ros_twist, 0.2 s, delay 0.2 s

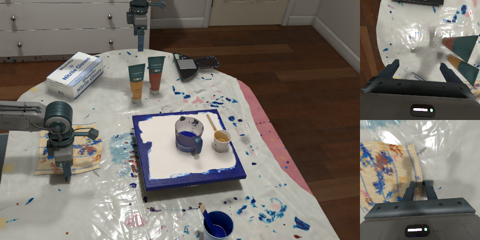R 432 -503 776, 0 0 -100, 0 -100 0, 28. L 714 -14 922, 0 0 -100, 0 -100 0, 110. Camera 533 -1240 1648, 23 70 -68, 97 -22 10

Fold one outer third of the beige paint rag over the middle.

right_twist: {linear: {x: 0.001, y: 0.002, z: 0.002}, angular: {x: 0.00, y: 0.00, z: -0.03}}
right_gripper: {position: 0.018}
left_twist: {linear: {x: 0.000, y: 0.002, z: 0.000}, angular: {x: 0.00, y: 0.00, z: 0.00}}
left_gripper: {position: 0.110}
